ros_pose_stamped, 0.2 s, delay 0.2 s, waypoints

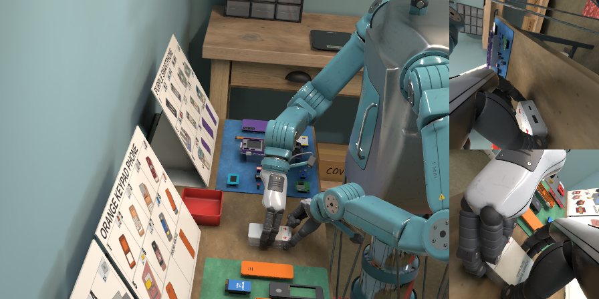R 340 150 25, 14 -1 -99, 5 100 0, 58, tips 15 10 124, 21 82 126, 4 82 125. L 293 153 17, 57 -3 -82, 6 100 0, 38, tips 15 -10 125, 16 -83 125, 6 -44 74. Base. Camera 478 1565 961, -2 -89 -46, -100 -2 6
right_pose: {position: {x: 0.3400, y: 0.1503, z: 0.0250}, orientation: {x: 0.027, y: 0.997, z: -0.001, w: 0.068}}
right_gripper: {position: 0.0575}
right_thumb: {thumb_x: 0.0154, thumb_y: 0.0098, thumb_z: 0.1243}
right_index: {index_x: 0.0210, index_y: 0.0824, index_z: 0.1255}
right_middle: {middle_x: 0.0042, middle_y: 0.0822, middle_z: 0.1255}
left_pose: {position: {x: 0.2934, y: 0.1526, z: 0.0175}, orientation: {x: 0.026, y: 0.953, z: -0.010, w: 0.300}}
left_gripper: {position: 0.0380}
left_thumb: {thumb_x: 0.0151, thumb_y: -0.0101, thumb_z: 0.1245}
left_index: {index_x: 0.0155, index_y: -0.0827, index_z: 0.1254}
left_middle: {middle_x: 0.0061, middle_y: -0.0435, middle_z: 0.0741}
base: {forward: 0.0000, left: 0.0000, turn_left: 0.000}

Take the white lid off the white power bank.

right_pose: {position: {x: 0.3400, y: 0.1504, z: 0.0253}, orientation: {x: 0.027, y: 0.997, z: -0.002, w: 0.068}}
right_gripper: {position: 0.0388}
right_thumb: {thumb_x: 0.0184, thumb_y: 0.0534, thumb_z: 0.1124}
right_index: {index_x: 0.0200, index_y: 0.0538, index_z: 0.1194}
right_middle: {middle_x: 0.0042, middle_y: 0.0670, middle_z: 0.1214}
left_pose: {position: {x: 0.2933, y: 0.1528, z: 0.0179}, orientation: {x: 0.026, y: 0.953, z: -0.009, w: 0.300}}
left_gripper: {position: 0.0200}
left_thumb: {thumb_x: 0.0189, thumb_y: -0.0534, thumb_z: 0.1125}
left_index: {index_x: 0.0203, index_y: -0.0404, index_z: 0.1124}
left_middle: {middle_x: 0.0061, middle_y: -0.0435, middle_z: 0.0711}
base: {forward: -0.0002, left: 0.0004, turn_left: 0.000}
